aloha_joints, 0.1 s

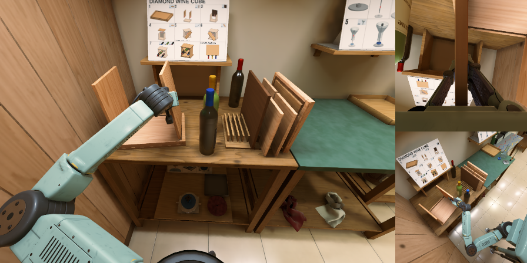R joints -64 86 67 118 128 67 123, 852 36 203, 89 -11 -45, 4 99 -15, 12. Torso joints 619. Base. Camera 241 -10 510, 78 -9 -63, -11 -99 0
[-1.121, 1.496, 1.169, 2.055, 2.237, 1.170, 2.147, 0.10, 0.619, 0.000, 0.000, 0.000]

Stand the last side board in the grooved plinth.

[-1.097, 1.528, 1.187, 2.052, 2.247, 1.198, 2.148, 0.00, 0.619, 0.000, 0.000, 0.000]
